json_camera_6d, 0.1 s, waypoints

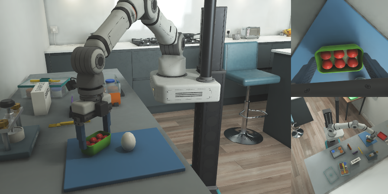R -145 117 710, 2 95 32, 53 -28 80, 89. Base. Camera 383, -2 -95 -32
{"arm": {"position": [-0.145, 0.117, 0.710], "rotation": [-0.846, -0.153, 0.511, 0.533, -0.278, 0.799], "gripper": 0.089}, "base": [0.000, 0.000, 0.000]}

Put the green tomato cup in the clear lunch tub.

{"arm": {"position": [-0.146, 0.076, 0.699], "rotation": [-0.846, -0.153, 0.511, 0.533, -0.277, 0.799], "gripper": 0.088}, "base": [0.000, 0.000, 0.000]}
